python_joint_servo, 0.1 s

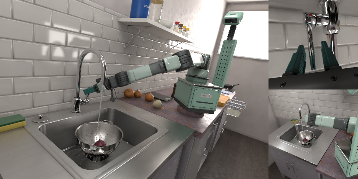R joints -51 89 -59 65 -5 12 80, 729 144 292, 81 -35 -48, 34 93 -9, 36. Camera 624 1048 547, -16 -96 -23, -98 13 16
arm.servo_j([-0.896, 1.555, -1.038, 1.135, -0.088, 0.207, 1.400])
arm.gripper.move(0.036)

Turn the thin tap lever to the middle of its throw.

arm.servo_j([-0.896, 1.557, -1.039, 1.135, -0.088, 0.208, 1.401])
arm.gripper.move(0.038)
